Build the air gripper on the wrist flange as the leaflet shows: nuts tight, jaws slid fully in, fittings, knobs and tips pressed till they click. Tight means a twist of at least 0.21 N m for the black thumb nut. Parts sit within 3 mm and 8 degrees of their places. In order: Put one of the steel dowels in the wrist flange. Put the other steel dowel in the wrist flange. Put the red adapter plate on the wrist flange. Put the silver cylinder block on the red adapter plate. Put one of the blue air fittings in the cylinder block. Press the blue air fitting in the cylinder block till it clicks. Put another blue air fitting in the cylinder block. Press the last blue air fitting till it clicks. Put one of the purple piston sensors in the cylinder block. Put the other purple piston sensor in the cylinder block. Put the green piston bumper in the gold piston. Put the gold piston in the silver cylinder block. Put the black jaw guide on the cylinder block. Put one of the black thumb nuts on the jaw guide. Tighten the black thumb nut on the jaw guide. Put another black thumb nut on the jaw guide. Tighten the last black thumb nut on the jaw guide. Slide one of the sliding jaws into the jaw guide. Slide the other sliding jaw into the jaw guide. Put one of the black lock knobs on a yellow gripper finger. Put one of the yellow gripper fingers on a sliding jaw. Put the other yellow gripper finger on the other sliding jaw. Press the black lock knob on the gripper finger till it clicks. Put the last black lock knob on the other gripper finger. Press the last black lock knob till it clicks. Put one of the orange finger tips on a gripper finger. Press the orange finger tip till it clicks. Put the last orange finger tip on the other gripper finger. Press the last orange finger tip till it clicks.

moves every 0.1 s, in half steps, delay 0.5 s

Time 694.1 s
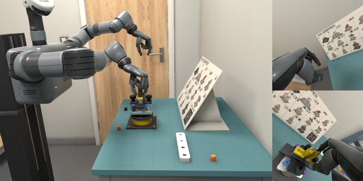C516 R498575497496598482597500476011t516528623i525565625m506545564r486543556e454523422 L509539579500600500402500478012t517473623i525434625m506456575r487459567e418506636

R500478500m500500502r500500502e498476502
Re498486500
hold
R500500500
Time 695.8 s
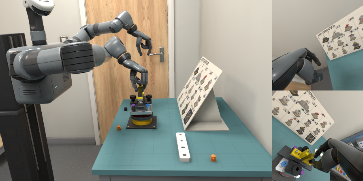C516 R498569497496598482597500476000t517535623i524558625m506544575r487540567e454519422 L509539579500600500402500478012t517473623i525434625m506456575r487459567e418506636

R502504502t501509497i499490496m500500498r500500497
R502508502t501508498i499492497m500500497
R500510502t501504499i500496499m500500497r500500497
R498512500m500500497r500500497
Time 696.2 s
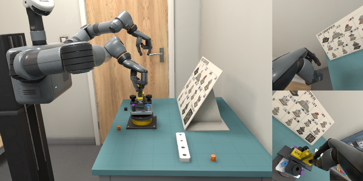C516 R498570497496598482597500476000t517540624i524553625m506544575r487540567e454519422 L509539579500600500402500478012t517473623i525434625m506456575r487459567e418506636

R498516500m500500497
R498520498r500501498
R498524498t501507498i499492497
R496528497
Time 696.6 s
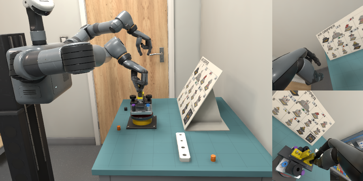C516 R498570498496598482597500476000t516541624i524551625m506544572r487540564e454520423 L509539579500600500402500478012t517473623i525434625m506456575r487459567e418506636

R496532497
R496538497
R496542499
R504502499500500500500i499494498
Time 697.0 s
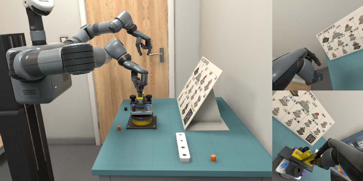C516 R499571498497598482597498475000t516541624i524551625m506544569r487541561e454520423 L508538579500600500402500478012t517473623i525434625m506456575r487459567e418506636

hold
hold
Rt503512496i499490496m500500498r500500499
Rt503514495i499489495m500500497r500501498
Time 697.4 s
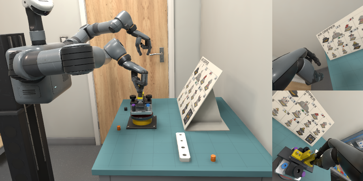C516 R499571498499598482597497475000t515540624i524549625m506544569r487541561e454521423 L508538579500600500402500478012t517473623i525434625m506456575r487459567e418506636

Ri499488495m500500497
Rt503515495i499487494m500500497r500501498
R502500500m500501498r500501498
R500496500m500501498
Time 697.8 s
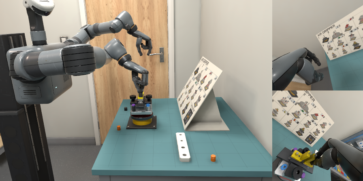C516 R499571498499598483597497475000t515540624i524549625m506544569r487541561e454521423 L509539579500600500402500478012t517473623i525434625m506456575r487459567e419507636

R500490500r500500498
R500482498t504512496i499491496r500500499
R500484500t504507498i500495498
Rt504508498i500494498m500499501r500500501
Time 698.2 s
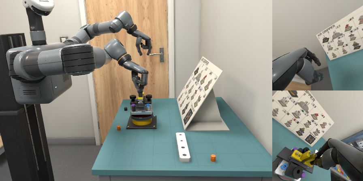C516 R499571498499598482597497475000t514540624i524549624m506544565r487542558e454520423 L509538579500600500402500478012t517473623i525434625m506456575r487459567e418506636

R500498500t503509497i499492497m500499502
Rt503508498i499492497r500499501
Rt502501500i500499500m500500504r500499504
Ri500501500m500500506r500498505
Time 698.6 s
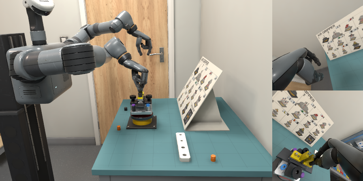C516 R499568498499598482597497475000t514542623i524549624m506545564r486543557e454519423 L509539579500600500402500478012t517473623i525434625m506456575r487459567e418506636

Rt503501500m500500506r500499506
Rm500500505r500499505
R498500500m500500503
R494500499t501502499i500502500m500500502r500500502
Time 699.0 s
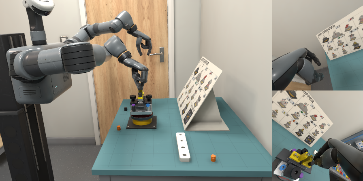C516 R499568498499598482597497475000t514542624i524549624m506544565r487542558e454519423 L509539579500600500402500478012t517473623i525434625m506456575r487459567e418506636

R492502498m500500502
R494506499r500500501
R498510500
R500510500
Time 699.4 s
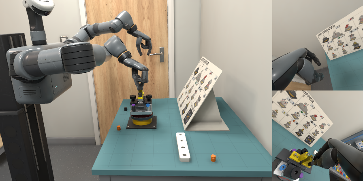C516 R499568498499598482597497475000t515540624i524549624m506544573r487540565e454519423 L509539579500600500402500478012t517473623i525434625m506456575r487459567e418506636

R500510500
R500512500
R500512500
R500512500
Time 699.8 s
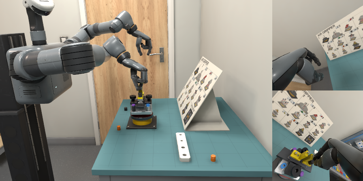C516 R498569497499598482597497475000t514539624i524549624m506544575r487540566e454520422 L509539579500600500402500478012t517473623i525434625m506456575r487459567e418506636

R498516500
R498520500t502503499i500501500
R498524498t502504499
R496528497
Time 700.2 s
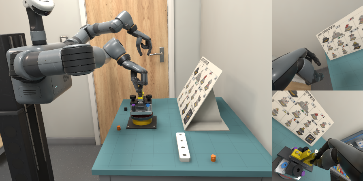C516 R498571498499598482597497475000t514539624i524549624m506544575r487540566e454521422 L509539579500600500402500478012t517473623i525434625m506456575r487459567e418506636

R496532497
R498538498t502503500i500502501
R498542498
R496548497t503503500
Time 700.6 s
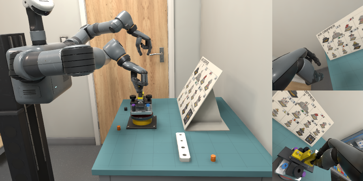C516 R499571498500599483597496475000t514539624i524548624m506544575r487540566e454521422 L508538579500600500402500478012t517473623i525434625m506456575r487459567e418506636

R506504499500500500500
R506504499500500502500
R508506500
Rt503515496i499487495m500500497r500500498
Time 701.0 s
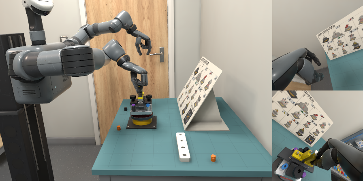C516 R499571498502599483597494475000t514539624i524548624m506544575r487540566e454522422 L508538579500600500402500478012t517473623i525434625m506456575r487459567e418506636

Rt504516495i499486494r500500497
Rt504516494i499487494m500500497
Rt504515495m500500497r500500497
R502502498t504514495i499489495m500500497r500500497
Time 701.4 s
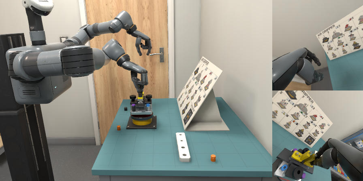C516 R499571498502599483597494475000t514539624i524551625m506544575r487540566e454522423 L509539579500600500402500478012t517473623i525434625m506456575r487459567e419507636

R500498498t504515495i499488495m500500497
R500490498t505516494i499488494m500500497r500500497
R502482498t504512496i499491496m500500497
R502484500t503500500i500503501r500501498
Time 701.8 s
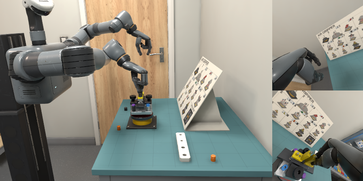C516 R499571498502599483597494475000t514541624i524548624m506544572r487540564e454522423 L508538579500600500402500478012t517473623i525434625m506456575r487459567e418506636

Rt504505499i500497499m500500501r500501501
Rm500500503r500500502
Rt503504499i500497499m500500504r500500503
Rt503500500i500501500m500500504r500499504
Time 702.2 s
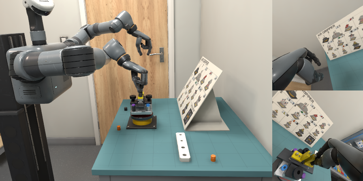C516 R499569498502599483597494475000t513543623i524547624m506544568r487540560e454521423 L509539579500600500402500478012t517473623i525434625m506456575r487459567e418506636

Rm500500504r500500504
Rt503504499i500497499r500500503
Rm500500501r500500501
R498500498m500500499r500500499
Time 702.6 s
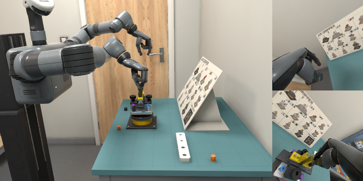C516 R499568498502599483597494475000t514542624i524550625m506544569r487541561e454521423 L509538579500600500402500478012t517473623i525434625m506456575r487459567e418506636

R495500497t502503499i500497499m500500499r500500499
R491500496t502502499i500499499m500499500r500499500
R491502496m500500501r500500501
R495506497t502504499i500498499
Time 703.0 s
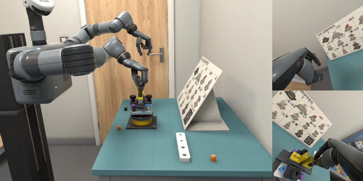C516 R499568498502599483597494475000t515542624i524551625m506544573r487541565e454521423 L509539579500600500402500478012t517473623i525434625m506456575r487459567e418506636

R498510500t502504499i500496499m500500499r500501499
R500512500m500500497r500500498
R500514500i500496499r500500497
R500512500i500497499m500500498r500500498
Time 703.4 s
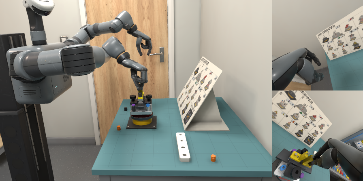C516 R498568498502599483597494475000t515541624i524551625m506543572r487540564e453521422 L509539579500600500402500478012t517473623i525434625m506456575r487459567e418506636

R500512500t502502499i500498499
R498516500t501502499i500499499m500500501r500500501
R498520498t501503499i500497499m500500501r500500501
R498524498t502507498i499493498
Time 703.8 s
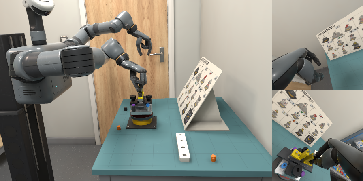C516 R498570497501599483597494475000t515542623i524551625m506544571r487541563e453522422 L509539579500600500402500478012t517473623i525434625m506456575r487459567e418506636

R496530497t503512496i499488495m500500498r500501498
R496534497t503513495i499488494m500500497r500500497
R496538497t503510497i499492496m500500497r500500497 L504502499
R496544497t504514496i499486494m500500497r500500497
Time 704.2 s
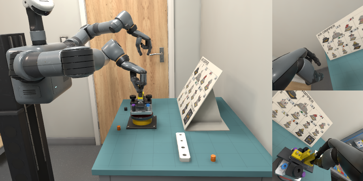C516 R498571498503599483597493475000t515542623i524551625m506544570r487541562e454522422 L509538579500600500402500478012t517473623i525434625m506456575r487459567e418506636

R496548497t505515496m500500497
R496554497m500500497r500501498e502514500
R506502499500500502500m500501498 L508504500
Rr500501499
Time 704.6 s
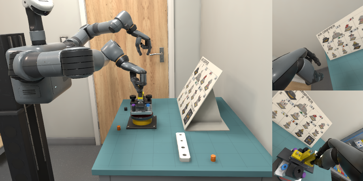C516 R498571498505599484596491475000t514542623i524549624m506544568r487541561e454523422 L508538579500600500402500478012t517473623i525434625m506456575r487459567e418506636

R508508500500500500500m500501499r500501499
Rt505510497i499491496
Rt505507498i500494498m500500502r500500501
Rm500499503r500499503
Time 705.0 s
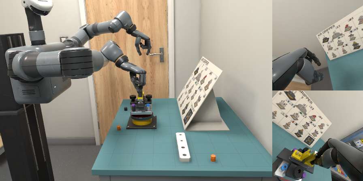C516 R498571498505599484596491474000t514544623i524549624m506544565r487542558e454522422 L508538579500600500402500478012t517473623i525434625m506456575r487459567e418506636

R506506499m500499503
R504500499t504509497i499493497m500499502r500499502
R500494498t505510497i500492497m500500501
R500486498t505511496i499491496
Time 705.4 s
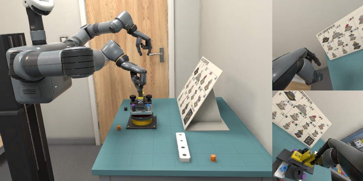C516 R498571498505599484596491474000t513543623i524548624m506545564r486543557e454523422 L508538579500600500402500478012t517473623i525434625m506456575r487459567e418506636

R500484500t505512496i499489495m500501499r500500499
Rt503499500i500502500m500500501r500500501
Rt504502500i500499500m500500503r500499503
Rt504507498i499494498
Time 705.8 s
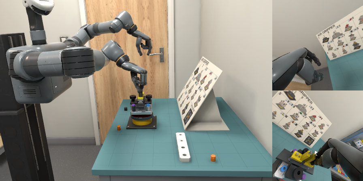C516 R499570498505599484596491474000t513542624i524548624m506544567r487542560e454522422 L509539579500600500402500478012t517473623i525434625m506456575r487459567e418506636

Rt504511496i499490496m500500499r500501500
Rt503504499i499496499m500500499r500501499
Rt503500500i500500499m500500501r500500501
Ri500499500m500500503r500499502
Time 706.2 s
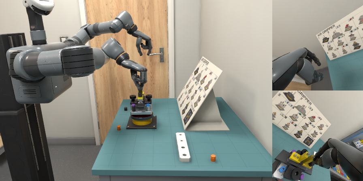C516 R499568498505599484596491474000t513543623i524550624m506544568r487541560e454521422 L509539579500600500402500478012t517473623i525434625m506456575r487459567e418506636

Rt503501499m500500503r500499502
Rt503503499i500497499m500500501
Rt502503499i500498499
Ri500497499m500500499r500500499
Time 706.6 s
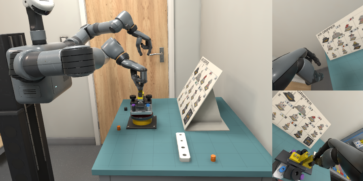C516 R499568498505599484596491474000t513543623i524550625m506544569r487542561e454521422 L509539579500600500402500478012t517473623i525434625m506456575r487459567e418506636

Rm500500498
R498500498506502501500i500497499r500501498
R497504495513506505500i500498499
R495506493521510506500t502502499
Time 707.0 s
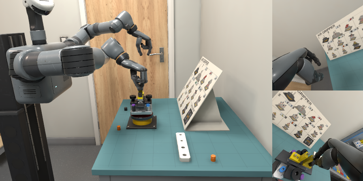C516 R499568498505599484596491474000t514542623i524550625m506544571r487540564e454521422 L509539579500600500402500478012t517473623i525434625m506456575r487459567e418506636

R493508493523510507500
R495506493517508506500
hold
Rm500500499
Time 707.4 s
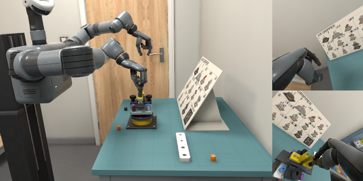C516 R499568498504599487596492473000t514542623i524550625m506544570r487541562e453522420 L509539579500600500402500478012t517473623i525434625m506456575r487459567e418506636

Ri500499500
hold
hold
R498500502
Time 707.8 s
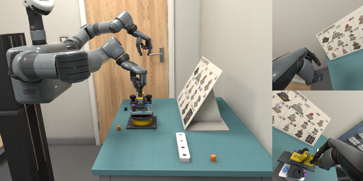C516 R498570497499600500594501466000t514542623i524550624m506544570r487541562e450525416 L509539579500600500402500478012t517473623i525434625m506456575r487459567e418506636

R497502504
R500508502
R500512500t501502499
R500512500502500500500
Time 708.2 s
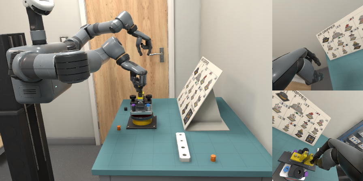C516 R498570497499600500594501466000t514542623i524550625m506544569r487541562e450525416 L509539579500600500402500478012t517473623i525434625m506456575r487459567e418506636

R498514500
R498520500t502502499
R498524500
R498528500
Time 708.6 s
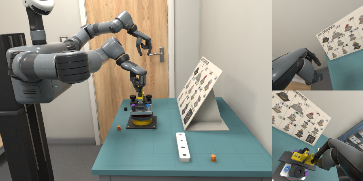C516 R498570497499600500594501466000t514542623i524550625m506544569r487541562e450525417 L509539579500600500402500478012t517473623i525434625m506456575r487459567e418506636

R498532500i500501500
R498536500i500501500
R496542501
R496546501t501502499
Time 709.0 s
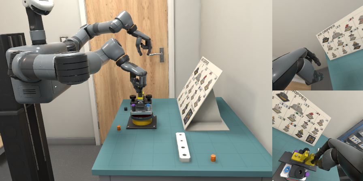C516 R498571497501600501594500466000t513541622i524549625m506544569r487541562e450526416 L508539579500600500402500478012t517473623i525434625m506456575r487459567e418506636

R494550501i500502501
R504502501500500502500i500503501
R504502501500500502500
hold
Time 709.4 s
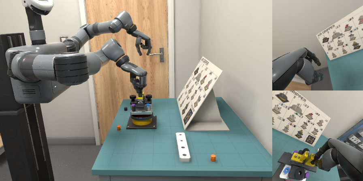C516 R498571497502600502594498466000t513541622i524548624m506544569r487541562e450526416 L508538579500600500402500478012t517473623i525434625m506456575r487459567e418506636

hold
hold
Rt502501500i500499500
R502498500t502505499i500495498 L500508498500502500500t500504500i501496500
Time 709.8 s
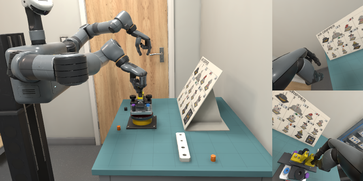C516 R499570497503600502594498466000t513541622i524550624m506544569r487541562e450526416 L508539579500600500402500478012t517473623i525434625m506456575r487459567e418506636

R500482500t503510497i499490496m500500499r500500498 L492520490500508500500
R499462494t502509497i499492496m500500497r500500497 L485532483500516500500
R496444479t501500500i500501500 L482542476500524500500
R495444456r500501499 L487550473500530500500
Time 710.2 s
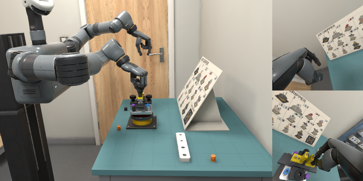C516 R499571497503600502594498466000t513542621i524551625m506544569r487541562e450526416 L508538579500600500402500478012t517473623i525434625m506456575r487459567e418506636

R495458425500500502500t502499500m500500501e446476444 L493552472500534500500
R495476403m500500502r500500501e424480430 L501548476500536500500
R493488393500500502500r500499502e411478433 L507544477500536500500
R491492392499500504500 L506542479498536500500
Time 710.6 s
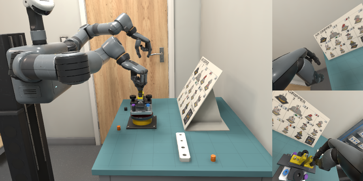C516 R499566496502600502594498466000t513544621i524549624m506544567r487541559e449524415 L507544576500600500401500487017t517477623i526430625m506456575r487459567e416506637

R493490393i500499500m500500501 L502542482498536500500
R493490394 L499540484500536498500
R493492394498500502500 L495538483500536498500
R492494396t501501500 L491538482498536500500
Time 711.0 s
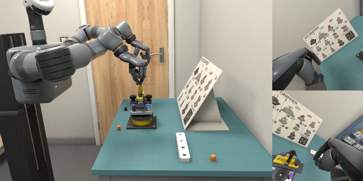C516 R498558480502600502594499466000t514542621i524551625m506544567r487542559e434519402 L506554571499600500401499512017t517477623i526430625m506456575r487459567e415507637

R493498405500500502500 L485538483500536500500
R495508422500500502500 L481536482500536500500
R498526447 L477536481500536500500
R500534469 L477538481500536500500
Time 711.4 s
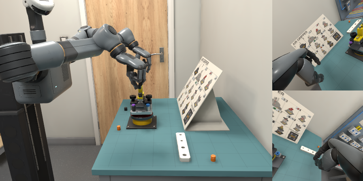C516 R496556457500600501594500466000t514542621i524551625m506544568r487541561e412514392 L506563567500600500408500538017t517477623i526430625m506456575r487459567e417509637

R500522488 L473540480500536500500
L472540478500536500500
Ri500498499 L468540477500536500500
L466540477500534502500
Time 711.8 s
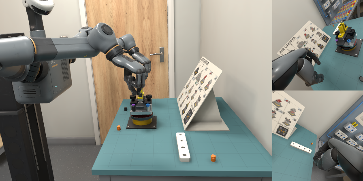C516 R495557438499600501594501466000t514542621i524551625m506544568r487541561e398510391 L503571562500600500421500562017t517477623i526430625m506456575r487459567e417510637

L462544474500534502500
Ri500499500 L461546472500536500500
L456552473500536500500
L456554477498534500500
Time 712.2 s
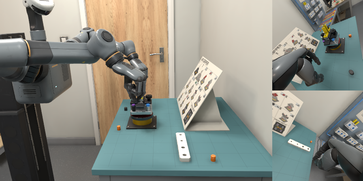C516 R495561435499600500594501466000t514542621i524551625m506544568r487541561e396510391 L497579558500600500441500581017t517477623i526430625m506456575r487459567e419512637

L458554485498528500500
L465550493500520500500e511512498
Rt502502500 L472542496500512500500
L482530498500506500500
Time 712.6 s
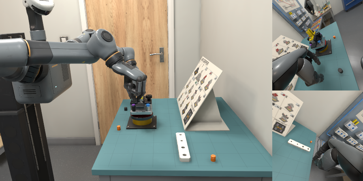C516 R495561435499600500594501466000t514542621i524551625m506544568r487541561e397510391 L489589552500600500464500593017t517477623i526430625m506456575r487459567e423515637

L492516500
hold
hold
hold
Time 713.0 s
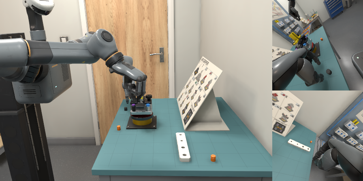C516 R495561435499600500594501466000t514542621i524551625m506544568r487541561e397510391 L480600550500600499482501598017t517477623i526430625m506456575r487459567e425518637

hold
hold
L500500502
hold
hold
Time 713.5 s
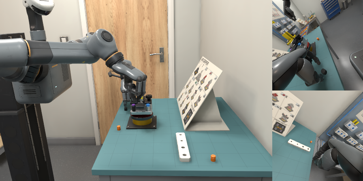C516 R495561435499600500594501466000t514542622i524551625m506544568r487541561e397510391 L479603550500600499483501599017t517477623i526430625m506456575r487459567e425519637

hold
L498512500
L498526500
L498530502
L500524502
L500514500
Rt501501499
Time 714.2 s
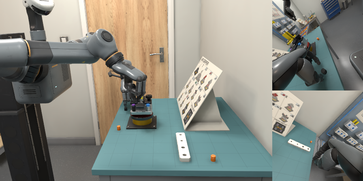C516 R495561435499600500594501466000t514542622i524551625m506544568r487541561e397510391 L479603550500600499483501599017t517477623i526430625m506456575r487459567e425520637

hold
Rt501501500
Rt501501500 Lt500498500i500502500
Lt500496500i500504500
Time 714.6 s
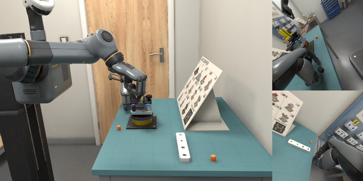C516 R495561435499600500594501466000t514542622i524551625m506544568r487541561e397510391 L478609550500600499483501599017t517477623i526430625m506456575r487459567e427522637

Li500504500
Lt500497500i500505500
Lt500497500i500505500
Li500505500
Lt500497500i500505500
